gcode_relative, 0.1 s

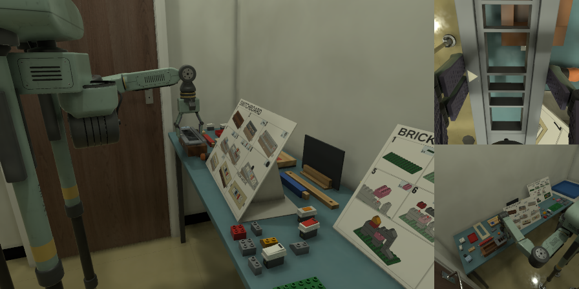R 540 348 874, 0 -1 -100, 100 1 0, 83. Base. Camera 337 -721 1184, 28 91 -32, 96 -29 -1

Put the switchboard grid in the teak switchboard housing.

G91 G1 X0.2 Y11.6 Z-5.8 A0.0 B0.0 C0.0 S71.9
